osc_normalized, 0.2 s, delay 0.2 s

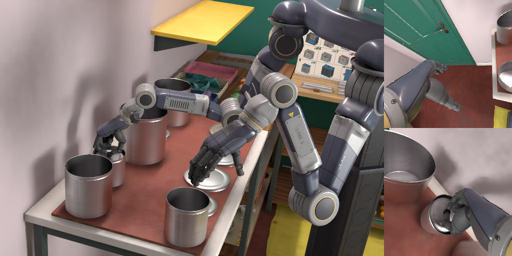R 596 -347 106, -1 5 -100, 96 -28 -2, 3, tips 18 33 107, 19 58 109, 6 44 70, -10 41 62, -21 40 56. L 459 202 338, 0 0 -100, -100 0 0, 96, tips 15 12 123, 21 -106 124, 4 -106 125, -13 -107 122, -28 -104 102. Base. Camera 896 1106 910, -34 -84 -42, -94 33 9

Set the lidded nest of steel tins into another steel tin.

[0.003, 0.000, 0.021, 0.000, 0.000, 0.000, 0.77, 0.000, -0.027, 0.001, -0.003, 0.031, 0.001, 0.000, 0.000, 0.000, 0.000, 0.000, 0.000, 0.000, 0.000, 0.000, 0.000, 0.000, 0.000, 0.000, 0.000, 0.000, -1.00, 0.000, 0.000, 0.000, 0.000, 0.000, 0.000, 0.000, 0.000, 0.000, 0.000, 0.000, 0.000, 0.000, 0.000, 0.000, 0.000, 0.000, 0.000]
